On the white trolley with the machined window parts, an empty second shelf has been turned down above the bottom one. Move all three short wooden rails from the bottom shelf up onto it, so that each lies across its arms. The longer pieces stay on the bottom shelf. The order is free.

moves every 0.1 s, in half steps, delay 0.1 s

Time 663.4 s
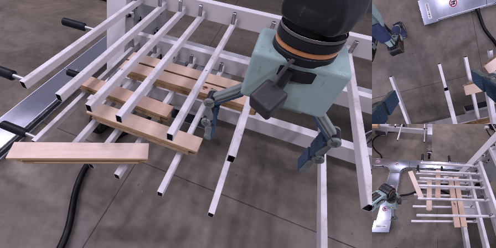C548 R535576301499600500407499536138e589490234

hold
R500504500
R500510500e500510500
R500522500e500524500
R500532500e500534500
R500540500e500540500
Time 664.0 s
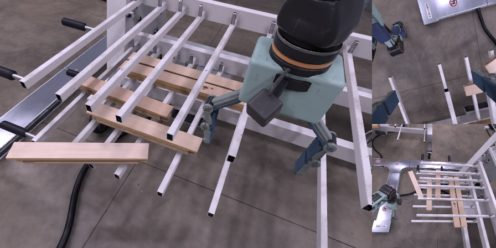C548 R535581301499600500407499537138e589494234

R500548500e500542500
R500552500e500542502
R500546500e500540500
R500540500e500540500
R500540500e500540500
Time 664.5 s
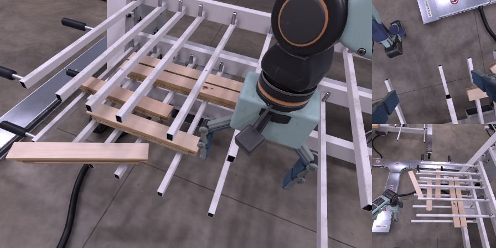C548 R535592301499600500407499537138e589503234

R500538500e500540500
R500540500e500540500
R500538500e500540500
R500540500e500540500
R500538500e500540500
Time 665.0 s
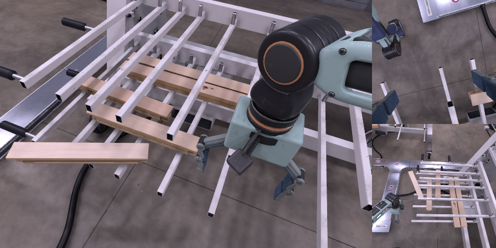C548 R535603301499600500407499537138e589514234

R500540500e500540500
R500542500e500540500
R500542500e500540500
R500540500e500540500
R500536500e500540500
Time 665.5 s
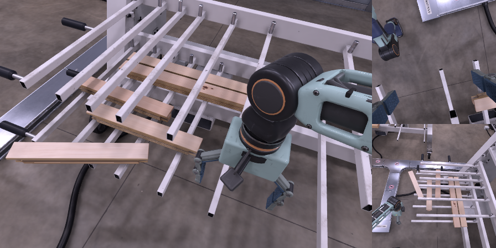C548 R535614301499600500407499537138e589525234

R500536500e500540500
R500540500e500540500
R500540500e500540500
R500538500e500540500
R500530500e500540498
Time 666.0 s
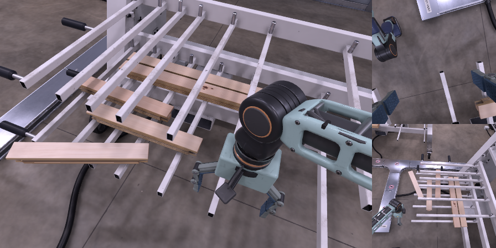C548 R535626301499600500407499537138e589538234

R500520500e500532498
R500508500
hold
R500502500
hold
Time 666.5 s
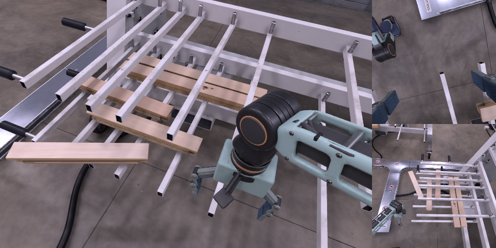C548 R535628301499600500407499536138e589542234

hold
R496500496494508502478
R493500490488518505500
R489502487483524509500
R487502487481528511500
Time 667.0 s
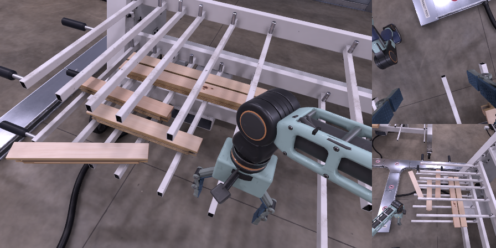C548 R534629300496600495411499545121e589543235

R482502491481530511500
R480502493483530511500
R480504495483530513500
R478506495483532513500
R478508497485532513500
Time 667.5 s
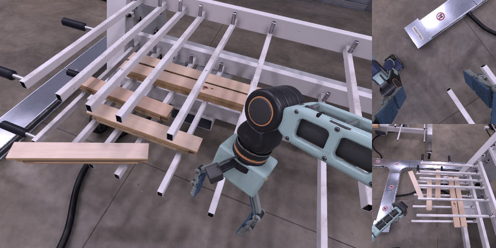C548 R529629298481596481427499569116e589544239

R476508499487530515500
R474508501489530515500
R472508500491532516500
R470510502491532516500
R470512506491532518500
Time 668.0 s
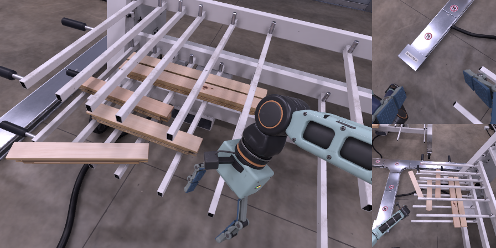C548 R522632298462590480451499587116e591544240

R467512508493532518500
R467510510495534516500
R465514510495534516500
R465516512497532516500
R467518514499532518500
